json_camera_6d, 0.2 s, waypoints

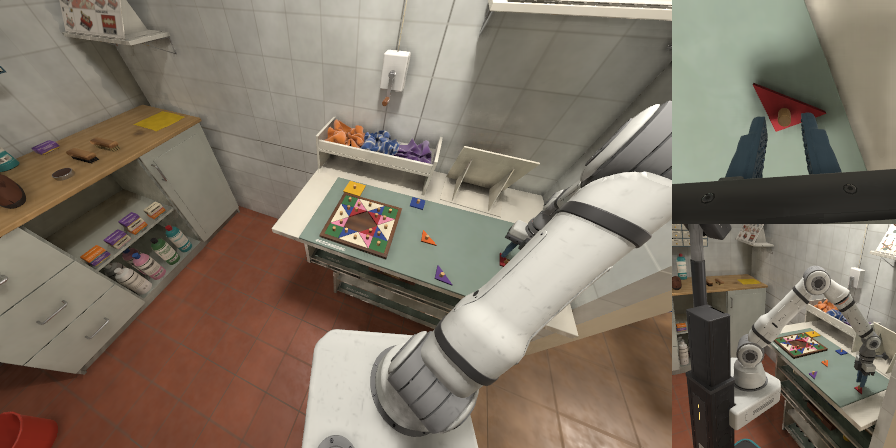R 560 104 713, 0 65 76, 73 52 -44, 29. Base. Camera 662, 0 -65 -76
{"arm": {"position": [0.560, 0.104, 0.713], "rotation": [0.679, -0.558, 0.478, 0.734, 0.516, -0.441], "gripper": 0.029}, "base": [0.000, 0.000, 0.000]}

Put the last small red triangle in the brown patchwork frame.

{"arm": {"position": [0.560, 0.114, 0.724], "rotation": [0.679, -0.558, 0.478, 0.734, 0.516, -0.441], "gripper": 0.029}, "base": [0.000, 0.000, 0.000]}
